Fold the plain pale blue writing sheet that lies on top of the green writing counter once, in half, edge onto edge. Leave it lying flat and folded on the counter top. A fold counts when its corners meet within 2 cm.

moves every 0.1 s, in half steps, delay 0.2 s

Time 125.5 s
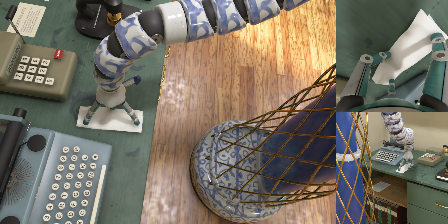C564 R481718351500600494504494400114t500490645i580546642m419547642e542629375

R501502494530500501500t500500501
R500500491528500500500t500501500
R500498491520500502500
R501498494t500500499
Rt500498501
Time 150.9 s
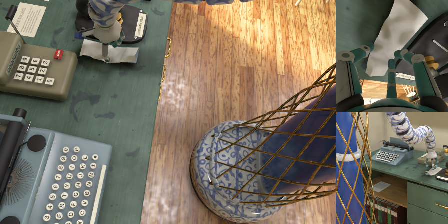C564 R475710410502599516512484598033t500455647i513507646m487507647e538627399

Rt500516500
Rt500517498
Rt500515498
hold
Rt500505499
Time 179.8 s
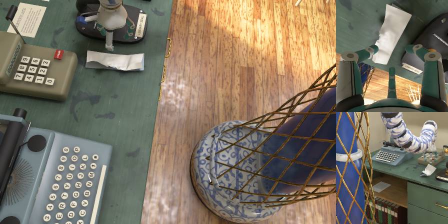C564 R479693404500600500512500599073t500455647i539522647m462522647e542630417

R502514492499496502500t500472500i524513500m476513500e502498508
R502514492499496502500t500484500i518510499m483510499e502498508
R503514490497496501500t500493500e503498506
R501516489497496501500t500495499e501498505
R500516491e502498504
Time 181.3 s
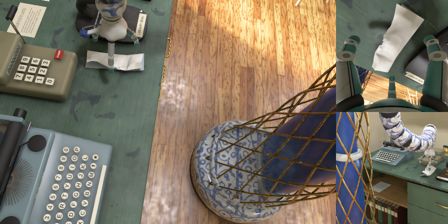C564 R479703400500600496505504600142t500418646i571541647m429541647e543630419

R502516492497496501500
R502516492
R502516492497496501500
R500518491
R500516491497496501500
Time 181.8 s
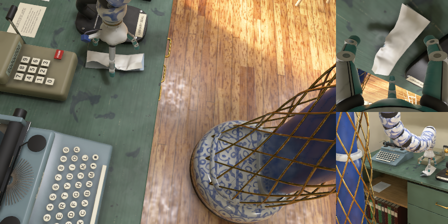C564 R480707399500600494503506600142t500418646i571541647m429541647e544632418

R502514492
R502510492
R503508495
hold
R502500497
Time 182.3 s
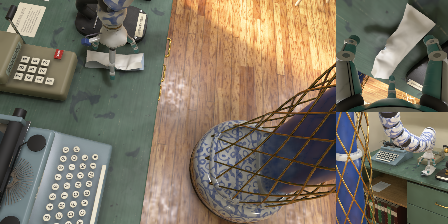C564 R480710398500600493501507600142t500418646i571541647m429541647e544634417

hold
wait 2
R501514498
R501528498
R501536498
R501532498
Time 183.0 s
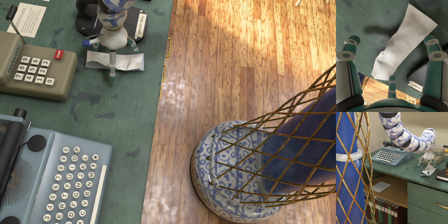C564 R480712397500600493501507600142t500418646i571541647m429541647e544635416

R501524498
R503518499
hold
hold
hold
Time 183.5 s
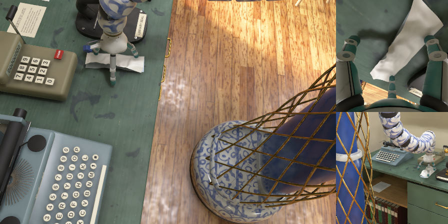C564 R480717397500600493501507600142t500418646i571541647m429541647e544637414

R501500498
Ri499500500
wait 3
Rm500499500
hold
R501498498
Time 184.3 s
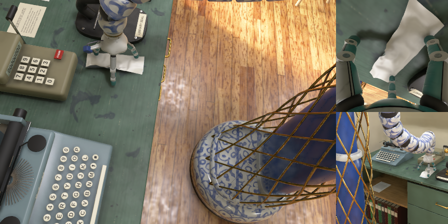C564 R480718397500600493501507600142t500418646i571541646m429541646e544637414

R501484498
R501464498
R497456498
R489460499
R483476497
R481492496m500501500
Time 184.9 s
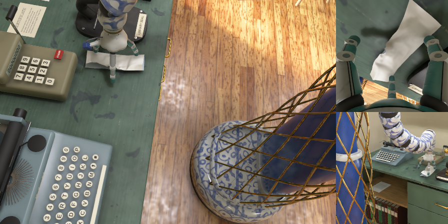C564 R479712398500600493501507600142t500418646i571541646m429540647e544635416

R486512497
R494530499
R500538500
R500534500
R501522498
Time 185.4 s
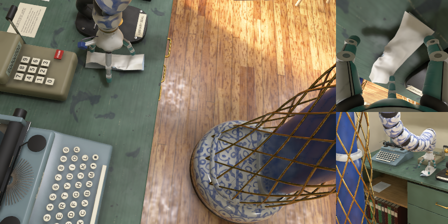C564 R476714397501600493501507600142t500418646i571541646m429541646e541634414

hold
R503488499
R503464499m500499500
R498456499
R489460499
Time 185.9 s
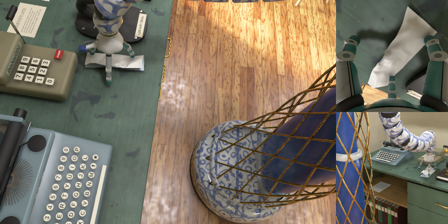C564 R476717397500600493501507600142t500418646i571541646m429541646e541636412

R483476497
R481492496
R486512497
R490526497
R497534498
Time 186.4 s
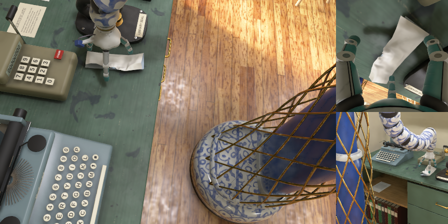C564 R474712397500600493501507600142t500418646i571541646m429541646e539633413

R500532500
R501522498
R502512497
R502504497
Rm501501500
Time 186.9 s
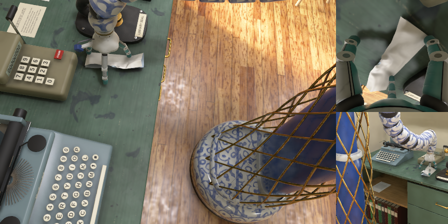C564 R473718398500600493501507600142t500418646i571541646m428541646e537634410

hold
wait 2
R501478498i500499501
R504458498m501500501
R520452498e516484528
R540462498
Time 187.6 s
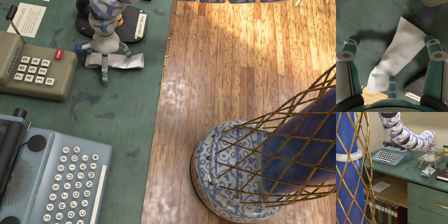C564 R473716398500600493501507600142t500418646i571541647m429541646e538634411

R556482499m500499500
R561500498
R549522498
R527534497
R513538498
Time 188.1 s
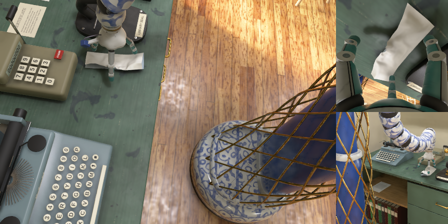C564 R481712398499600494501506600142t500418646i571541647m430541647e546635417

R507532500
R504518498
R503504499
R501480498i500501499
R503460499
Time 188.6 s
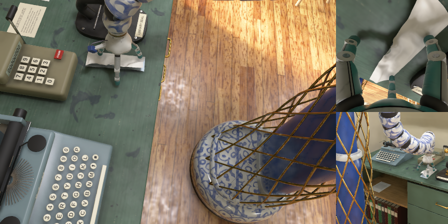C564 R483717397500600493501507600142t500418646i571541647m429540647e547638416

R508456498
R514466499
R522484499
R520500498
R515518497
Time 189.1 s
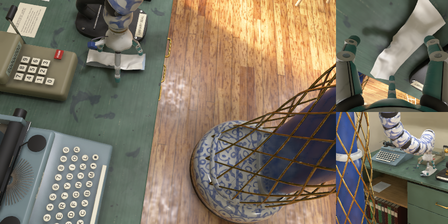C564 R484712397500600493501507600142t500418646i571541646m429540647e548636419

R508532498
R504534498
R501530498
R503520499
R503510499
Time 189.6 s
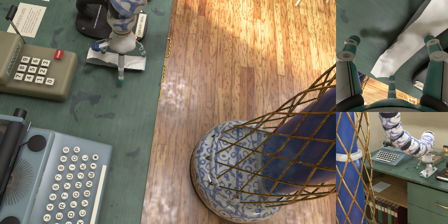C564 R486716397500600493501507600142t500418646i571541646m429540647e550639418

hold
Ri499500501m500501500
hold
Ri499499501m499501500
hold
hold
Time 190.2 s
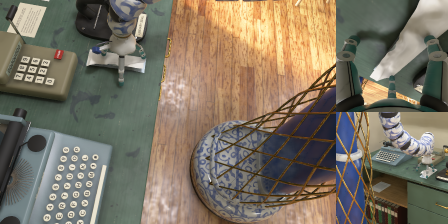C564 R487718397500600493501507600142t500418646i571541647m429541647e550639418

R501488498
R501472498
R498452499m500500499e491474516
R495440497503498499500
R482436492505498499500
R469440485507500500500
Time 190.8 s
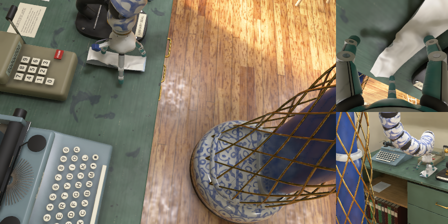C564 R486713398500600493501507600142t500418646i571541647m429541647e550638419

R457452482509500500500
R455466481509500500500
R459478483507500500500
R467484486
hold
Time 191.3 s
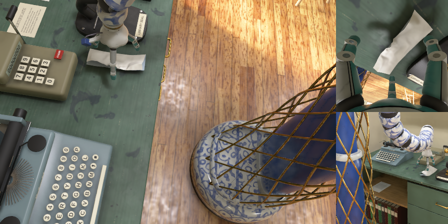C564 R479704395500600498500502600142t500418646i571541647m429541646e542630414

R493496496503500499500
R499498497
hold
hold
R500498496506498501500t500506500i495497499m506496500
